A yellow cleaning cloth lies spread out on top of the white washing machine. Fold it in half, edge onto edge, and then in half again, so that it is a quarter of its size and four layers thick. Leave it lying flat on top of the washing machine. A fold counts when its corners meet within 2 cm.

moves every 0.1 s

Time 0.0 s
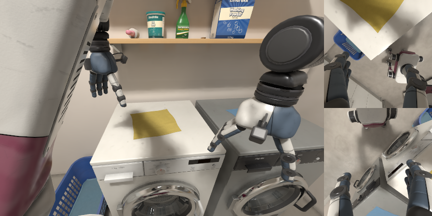C529 R549561301500600500422500563126t500425645i523574647m500574647r477574647e579483229 L453544351500600500578500437126t500576645i523426647m500426647r477426647e490474281

hold
Li500498499r500498499
Li500490495r500490495
Li500486493r500486493
Li500480489r500480489
Li500485491r500485491
Li500487491r500487491
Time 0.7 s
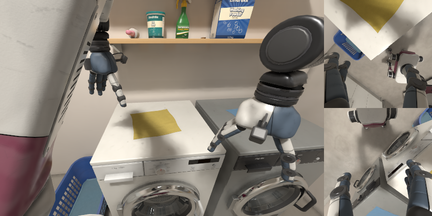C529 R549561301500600500422500563126t500425645i523574647m500574647r477574647e579483229 L453544351500600500578500437126t500576645i523407637m500426647r477407637e490474281

Li500491492r500491492
hold
hold
Ri500503499r500503499
Ri500511495r500511495 Li500499500r500499500
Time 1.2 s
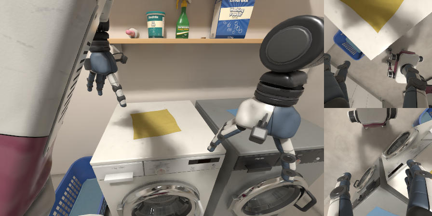C529 R549561301500600500422500563126t500425645i523575646m500574647r477575646e579483229 L453544351500600500578500437126t500576645i523398629m500426647r477398629e490474281

Ri500517491r500517491 Li500500501r500500501
Ri500521487r500521487 Li500500501r500500501
Ri500517489r500517489
Ri500512492r500512492
Ri500508494r500508494 Li500499499r500499499
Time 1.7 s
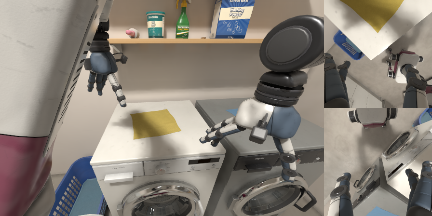C529 R549561301500600500422500563126t500424645i523601631m500574647r477601631e579483229 L453544351500600500578500437126t500576645i523399630m500426647r477399630e490474281

hold
Rt500501500m500499500 Lt500499500m500501500
R500501502501496500500t500509500m500491500e504503501 L504503505500499500500t500491500m500509500
R501501505502491499500t500512500m500488500e511509504 L511506512501497501500t500488500m500512500
R502503509503488499500t500511500m500489500e512511505 L520512522501495502500t500489500m500511500
R503504513503486499500t500509499m500490499e507510507 L528516530501495502500t500491499m500511499
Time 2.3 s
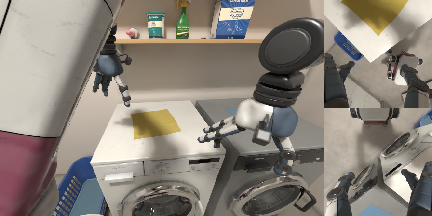C529 R550561303501600503416499554110t500435645i523603629m500562647r477603629e582486231 L457547356499600501580502440110t500565646i523399630m500437647r477399630e492477285

R502504515504486499500t500507499m500489499e504509508 L531520535501495501500t500493500m500511500
R502504516504486498500t500507500m500489500 L531521536501494501500t500494500m500511500
R502504515504486498500t500507500m500488500 L532521535501495501500t500494500m500512500
R502504515503486499500t500507500m500487500 L532521535502495501500t500493499m500512500
R502504516503487499500t500508500m500488500 L532522536502495501500t500492499m500512500
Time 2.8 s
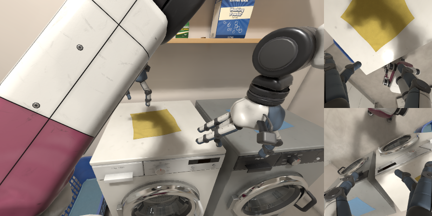C529 R551563311502600509405499530083t500444645i523603629m500545647r477603629e584490235 L474557374495600501586505448084t500556645i523399630m500454647r477399630e499488298

R503505516504487499500t500508500m500495500 L532522536502495501500t500492499m500505500
R503504515504487499500t500509500m500495500 L531523535501495501500t500491500m500505500
R503504514504486499500t500509500m500496500 L531524534502495501500t500491500m500504500e506532528
R502504516504486499500t500510500 L530526534502495501500t500490500m500504500
R503504516503486499500t500509500 L529528533502494501500t500491500
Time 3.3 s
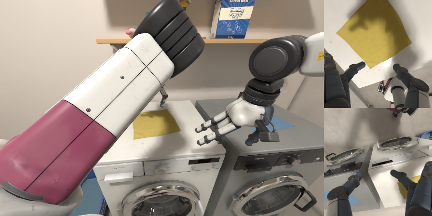C529 R552566319500599516400499505064t500456645i523603629m500537647r477603629e585495239 L491570393492600503590508457064t500544645i523399630m500463647r477399630e502504313

R503504513503487498500t500502500m500492499 L524528527502494501500t500497500i500499499m500509499r500499499
R502503510504487498500t500511498i500497502m500478495r500497502 L516525519502495501500t500488499i500502501m500523495r500502501
R501501505503490499500t500503499i500500499m500496499r500500499 L508515510t500497500i500499499m500504500r500499499
R500500502t500502500i500501499m500507501r500501499 L503506503501499500500i500497497m500493501r500497497
R500500501501499500500 Li500497498r500497498
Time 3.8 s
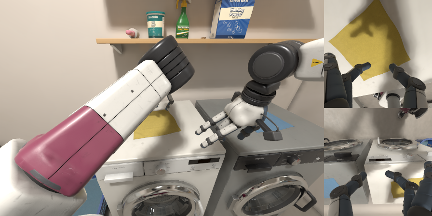C529 R553567324499598520401502486047t500463644i523601630m500528645r477601630e587498241 L498581402490599504593510463046t500536645i523401632m500472646r477401632e502514320

Li500496496r500496496
R500500500500500500500
R500505500 L500505501i500498498r500498498
R501515501499500501500e508514506 L501516501499500501500e497500506
R502525502498500501500e513522509 L501527502e497501509
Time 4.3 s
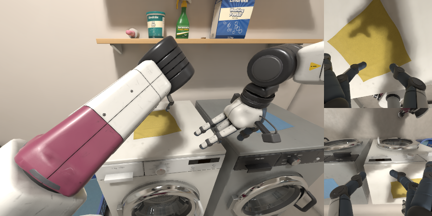C529 R553569324498598521401501486056t500462645i523603629m500535646r477603629e588499241 L498583401490599504593511464054t500537645i523397629m500465647r477397629e501514321

R503530503e514524510 L502531502498500501500e500503509
R501525502e513520508 L501525501e503503506
R499519498e513519507 L499518499e504502504
R499516498e512517505 L499514499501500500500e503500502
R499511499501500500500e511515504 L499510499501500499500e502498500
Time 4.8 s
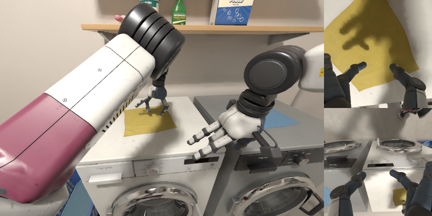C529 R545568314498598519401501486056t500462645i523603629m500535646r477603629e587497236 L490583391489599502592511463054t500537645i523398629m500465647r477398629e494502314

R498502498502500499500e506507500 L499500499501500499500e497493498
R498495498 L499494498501500499500
R498495498
hold
L501505502
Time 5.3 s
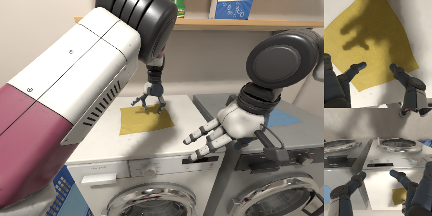C529 R542564310499598521401502486056t500462645i523603629m500535646r477603629e586494232 L487578388491599504593510464054t500537645i523398629m500465647r477398629e490495310

hold
R499499499 L500508501501499500500
L500522502500498500500
L501528503
L501520502500499500500
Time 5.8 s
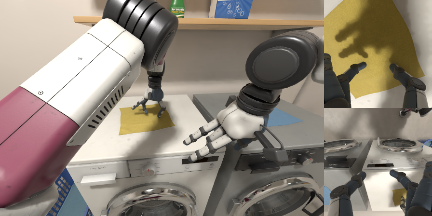C529 R542564310499598521401502486056t500462645i523603629m500535646r477603629e586494232 L487585388490599503593510465054t500537645i523398629m500465647r477398629e491498312

L500510500
L500508499
L503508498
L508508495500502501500t500502501
L517507489500503502500t500504501
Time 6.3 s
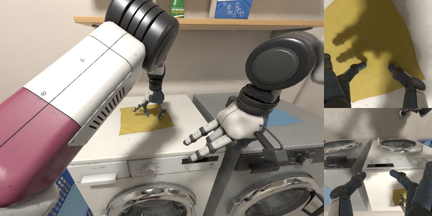C529 R542564310499598521401502486056t500462645i523603629m500535646r477603629e586495233 L489587388492600504593509465049t500532643i523398629m500465647r477398629e492499313

L526507484500503502500t500508502
L531507481t500510502
L532507480499503501500t500512503
L532507480499503501500t500513503
L532507480499503502500t500514503
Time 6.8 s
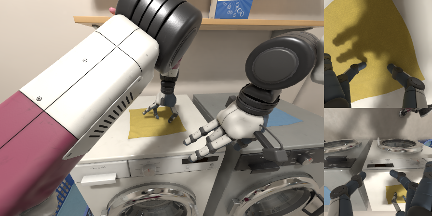C529 R542564310499598521401502486056t500462645i523603629m500535646r477603629e586494233 L504587379492600504591509460049t500532644i523398629m500465647r477398629e499498305

L532507480500503502500t500515502
L532508480t500515502
L532508480500502501500t500515502e510500488
Re499498499 L532508480499503501500t500514502e503497492
L532508480499503502500t500514502e501498495
